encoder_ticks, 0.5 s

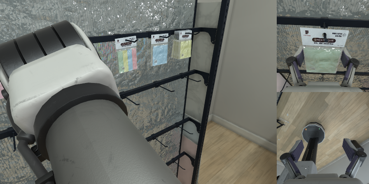R joints 157 0 78 0 -79 0, 564 -247 1312, 0 0 -100, 0 -100 0, 96. L joints 115 42 100 7 77 163, 609 637 1001, 70 70 -11, 71 -71 0, 82. Torso joints 719. Camera 168 375 1383, 88 15 -44, 16 -99 -2
3831,2049,2934,2048,1153,2048,96,3353,2524,3186,2132,2923,3899,82,719

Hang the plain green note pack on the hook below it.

3831,2049,2935,2048,1153,2048,96,3296,2500,3114,2126,2953,3941,73,719
